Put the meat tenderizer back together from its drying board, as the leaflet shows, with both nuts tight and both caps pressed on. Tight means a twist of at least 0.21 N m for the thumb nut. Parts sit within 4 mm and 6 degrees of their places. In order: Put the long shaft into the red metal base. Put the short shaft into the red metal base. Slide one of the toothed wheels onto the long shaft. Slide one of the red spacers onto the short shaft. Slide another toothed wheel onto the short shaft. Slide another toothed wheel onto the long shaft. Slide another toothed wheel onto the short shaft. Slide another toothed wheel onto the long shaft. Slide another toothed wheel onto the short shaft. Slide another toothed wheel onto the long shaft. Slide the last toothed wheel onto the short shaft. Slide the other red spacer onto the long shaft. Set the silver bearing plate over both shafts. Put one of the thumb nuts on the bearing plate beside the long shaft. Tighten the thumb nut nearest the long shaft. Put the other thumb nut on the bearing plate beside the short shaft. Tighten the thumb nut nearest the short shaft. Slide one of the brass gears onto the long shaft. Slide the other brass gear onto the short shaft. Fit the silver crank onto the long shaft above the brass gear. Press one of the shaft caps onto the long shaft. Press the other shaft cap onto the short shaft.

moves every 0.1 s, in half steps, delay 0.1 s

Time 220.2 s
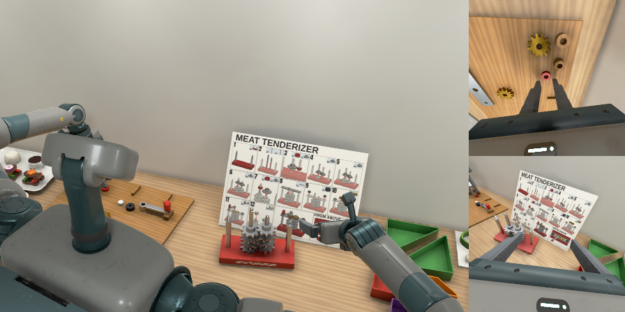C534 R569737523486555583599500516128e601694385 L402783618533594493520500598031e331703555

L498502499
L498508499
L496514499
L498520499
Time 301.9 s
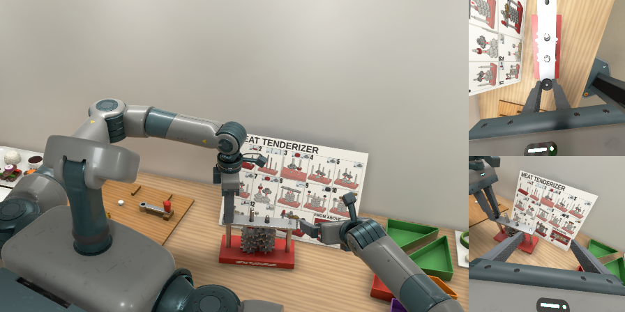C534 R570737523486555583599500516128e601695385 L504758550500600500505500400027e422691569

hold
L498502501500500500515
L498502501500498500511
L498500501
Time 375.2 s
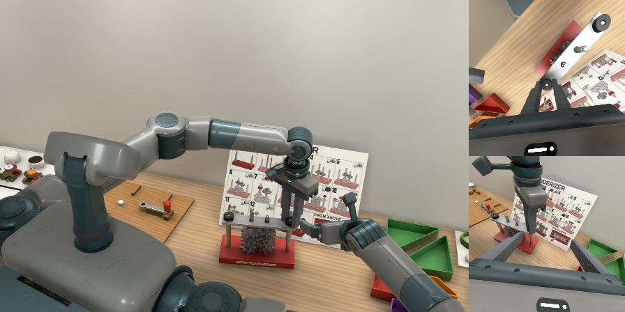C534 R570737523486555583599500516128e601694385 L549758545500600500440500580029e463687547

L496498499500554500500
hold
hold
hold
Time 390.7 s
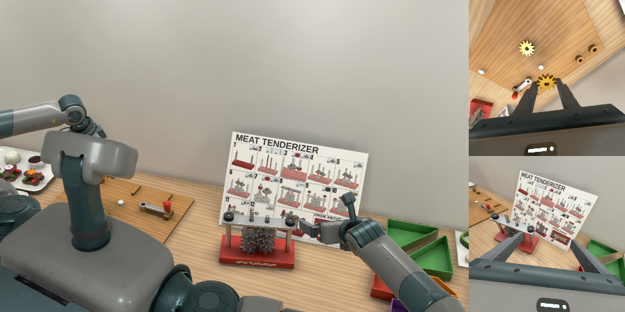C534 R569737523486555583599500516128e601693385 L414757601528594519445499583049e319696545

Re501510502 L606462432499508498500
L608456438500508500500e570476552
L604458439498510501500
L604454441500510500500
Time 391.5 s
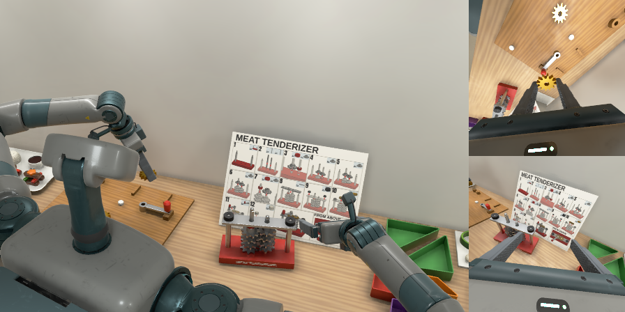C534 R569737523486555583599500516128e601695385 L447745582530594516453499588049e340691560

L610456448499512498500
L608456446500512500500
L609456444500512500500e614466532
L609456444500512500500
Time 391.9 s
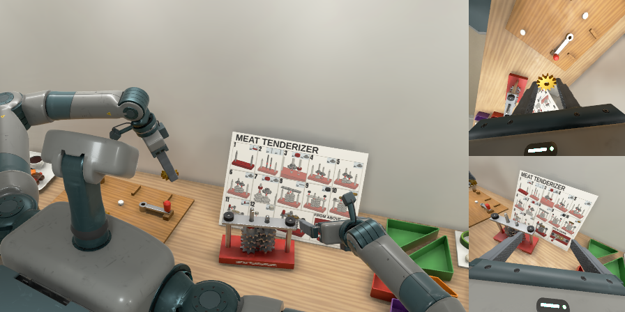C534 R570737523486555583599500516128e601694385 L465739574531594514459500591049e356686567

L610460446499512498500
L609464450499512498500
L604474449499512498500
L600482448501514498500
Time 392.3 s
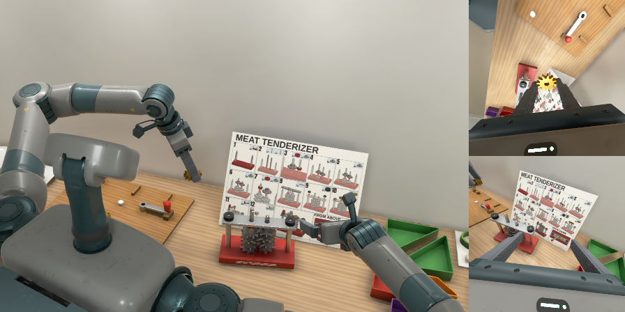C534 R570737523486555583599500516128e601695385 L482733566532594512465500594049e374681571

L598490447501514498500e607484505
L596494449502514499500
L597498451500514500500
L595498454500514500500
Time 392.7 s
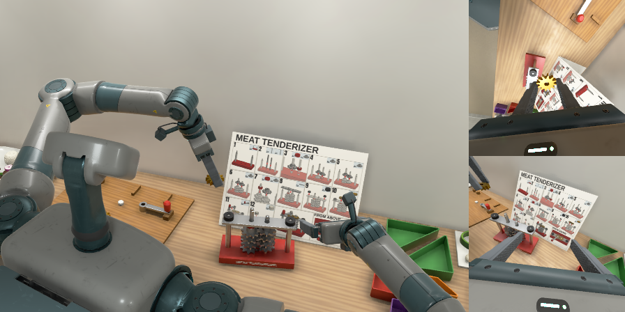C534 R570737523486555583599500516128e601694385 L498732559532594510472500596049e391678572

L591500455499512498500
L586500456499512498500
L575504461501510498500
L564510468501510498500
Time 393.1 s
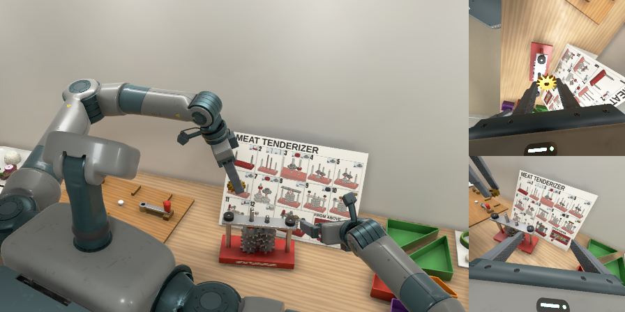C534 R570737523486555583599500516128e601694385 L513732552533594507479500598049e407678571

L552520476
L539528481499506498500
L524534487
L511538493
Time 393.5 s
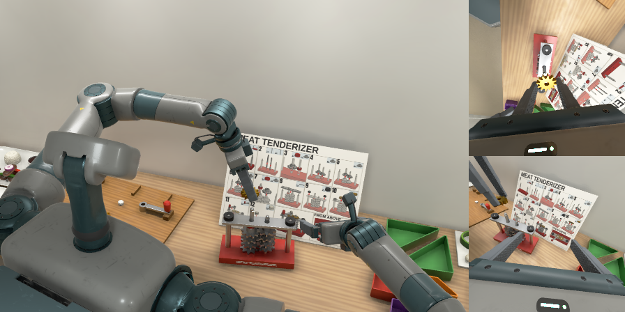C534 R570737523486555583599500516128e601694385 L521736548533594506483500599049e416679570

L501536496
L497532495
L497522497
L498514499
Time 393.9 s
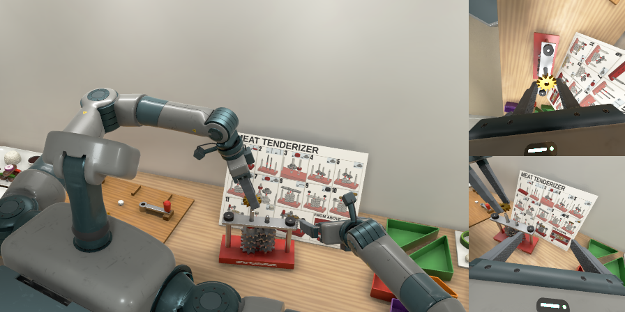C534 R570737523486555583599500516128e601694385 L522741547534594506483500599049e418683570

hold
L498502499
hold
hold
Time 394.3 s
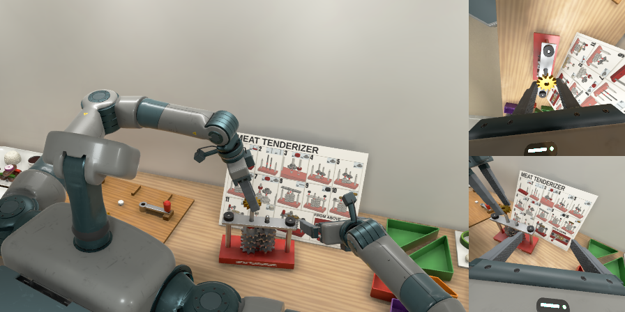C534 R570737523486555583599500516128e601694385 L522743547534594506483500599049e418685570

hold
hold
hold
L494498500
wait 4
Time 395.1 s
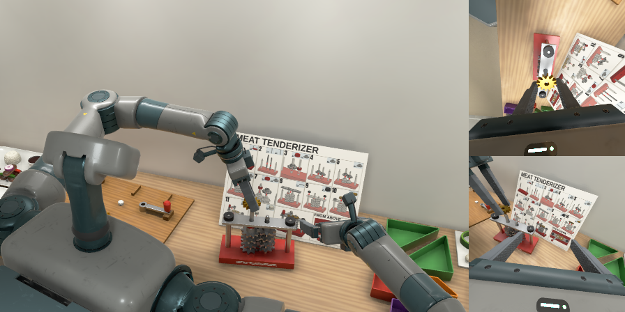C534 R570737523486555583599500516128e601694385 L522743547534594506483500599049e417685570

hold
L498498499
L498500499
L498502499
L499504498
L500506500
L500508500
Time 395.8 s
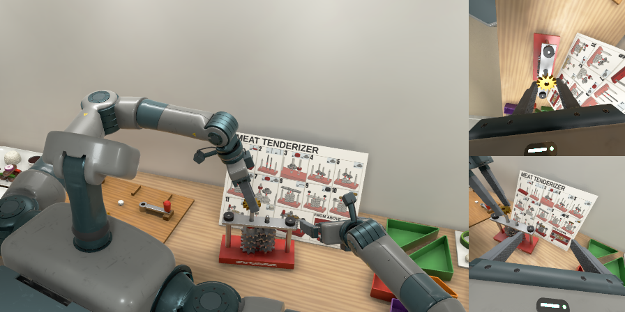C534 R570737523486555583599500516128e601694385 L522744547534594506483500599049e418685570

L498510501
L498510499e506502498
L498512499
L498512499
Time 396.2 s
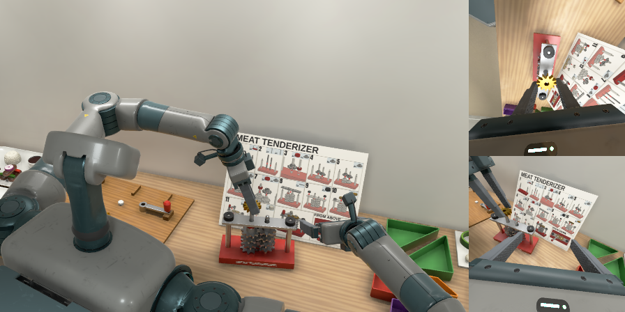C534 R570737523486555583599500516128e601694385 L523746547534594506483500599049e418686570

L498512499
L498512499
L498510501
L498510501
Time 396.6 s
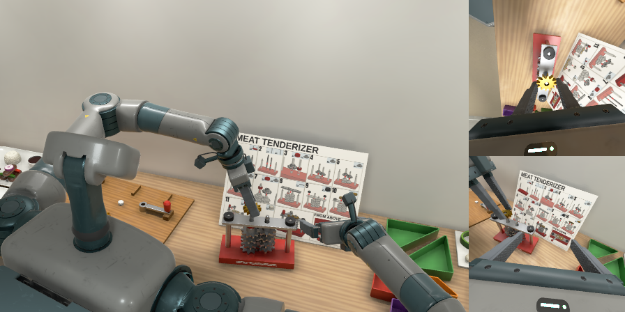C534 R570737523486555583599500516128e601694385 L523748547534594506483500599049e418687570

L496508501
L496506499
hold
L498500499
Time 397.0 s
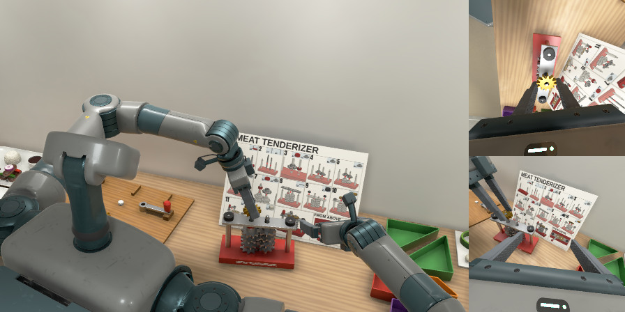C534 R570737523486555583599500516128e601694385 L523750547534594506483500599049e418688570

hold
L498498499
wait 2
L496498499
L496500499
L496506499
L498510499
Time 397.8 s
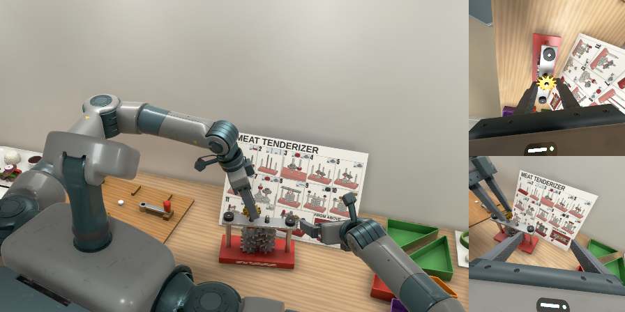C534 R570737523486555583599500516128e601694385 L523750547534594506483500599049e418688570

L498516499
L498518499
L498520501
L498522501
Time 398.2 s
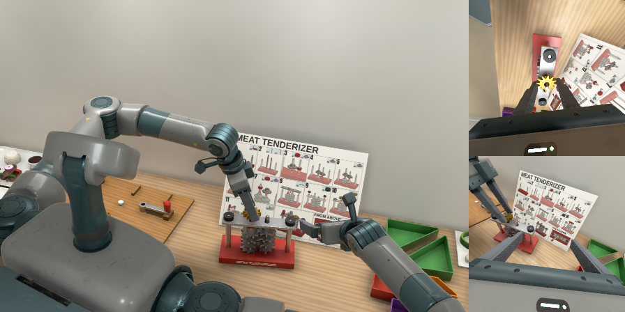C534 R570737523486555583599500516128e601694385 L523753547534594506483500599049e418690570

L498520499
L498518499
L496512499
L496508499
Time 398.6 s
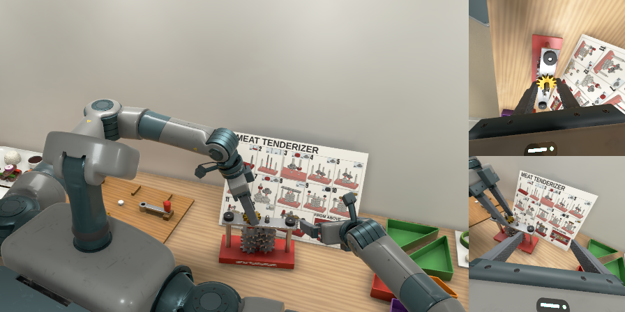C534 R570737523486555583599500516128e601694385 L523756547534594506483500599049e418692570

hold
hold
L496502499501500502500
L496504499
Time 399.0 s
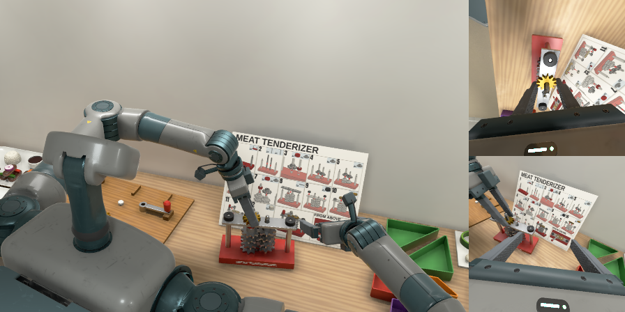C534 R570737523486555583599500516128e601694385 L523757547534594506483500599049e418693570

hold
hold
L496504499500500500515
L496504499500500500512
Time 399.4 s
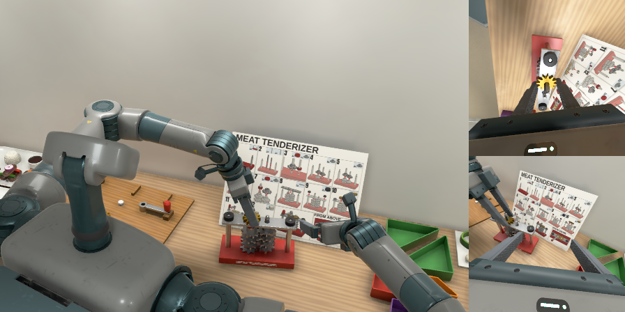C534 R570737523486555583599500516128e601694385 L523757547534594506483499599050e418692570

hold
hold
hold
hold
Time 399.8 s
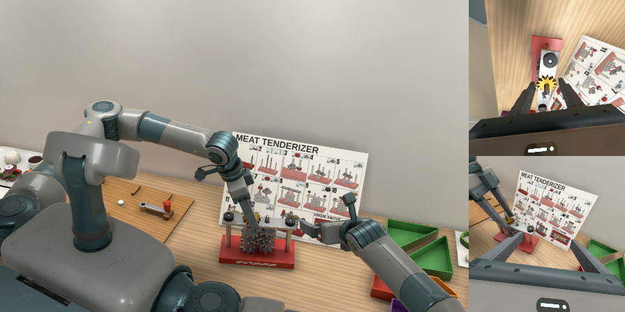C534 R570737523486555583599500516128e601694385 L522758547534594506483500599061e418693570

hold
L498492499
L498484499
L498468499
L498454499
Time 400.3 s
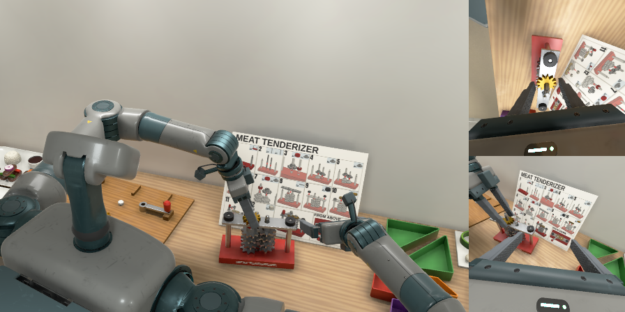C534 R570737523486555583599500516128e601694385 L523757547534594506483499599061e418692570

L496438499
L492426500
L480420503
L467422509500502500500
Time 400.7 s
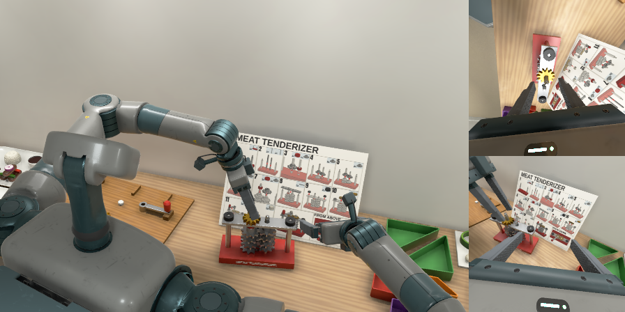C534 R570737523486555583599500516128e601694385 L522748547534594506483499599061e418688570

L450434515e453462504
L435448520498504501500
L416466527498504501500
L399480533500506500500
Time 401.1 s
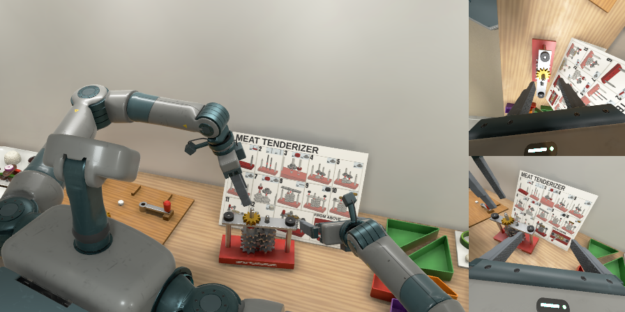C534 R570737523486555583599500516128e601695385 L515738550534594506485500599061e412682571

R498498499500500500500 L386492537500506500500
L380502538500506500500
L379510536
L378518533499506502500e379518497
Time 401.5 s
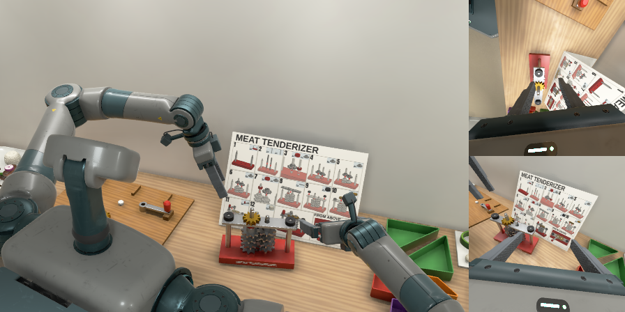C534 R570737523486555583599500516128e601695385 L498736555534594505488500599061e394682573

L378524533501506502500
L378528531501506502500
L378532531500506500500
L380536530498506501500
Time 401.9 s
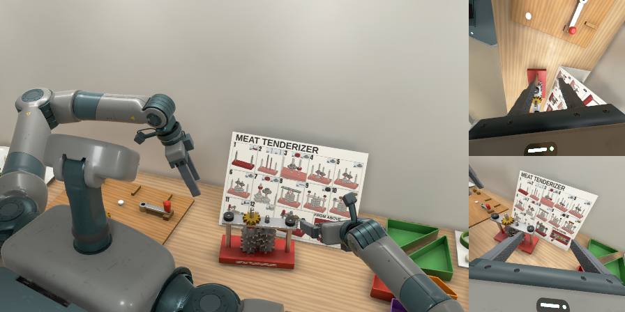C534 R570737523486555583599500516128e601695385 L479740561534594504491499600061e375685572

L380542532498506501500
L382546532499506502500e384530463
Re502496506 L380548532501506502500
L378548533501506502500
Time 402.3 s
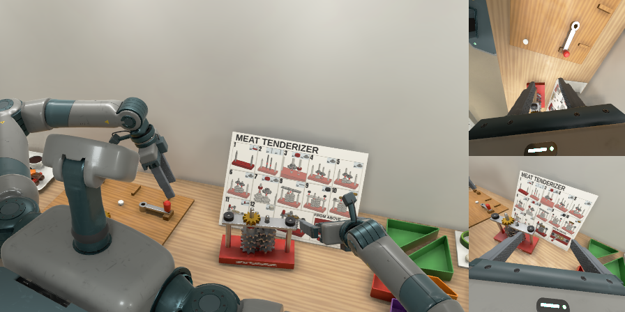C534 R570737523486555583599500516128e601695385 L461747566534594502494500600061e355691567

L379548534500506500500
L379550534500506500500
L381550534
L381546536500504500500
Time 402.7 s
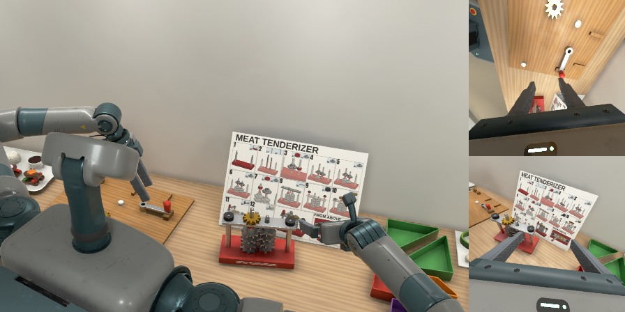C534 R570737523486555583599500516128e601694385 L442755571534594501498500600061e337694558

L380546532501506502500
L380542530
L385544529501506502500
L393544526
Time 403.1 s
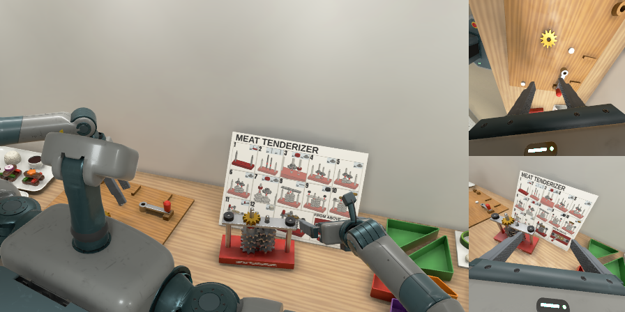C534 R570737523486555583599500516128e601694385 L424762577534594500500500600061e322698548

L407548525500504500500
L421550521500504500500
L441552518
L456552512
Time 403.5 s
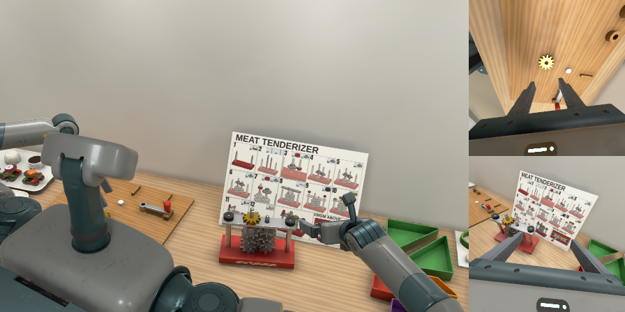C534 R569737523486555583599500516128e601694385 L410770581534594499503500600061e313699540

L473550507
L486548502
L496540499
L499532498
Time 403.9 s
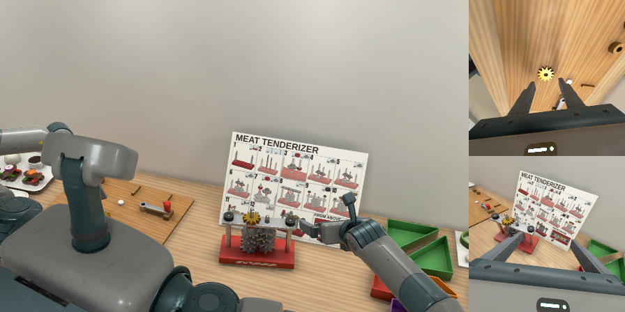C534 R570737523486555583599500516128e601694385 L405778582534594499503500600061e312700537

L499522498
L499516498
hold
hold
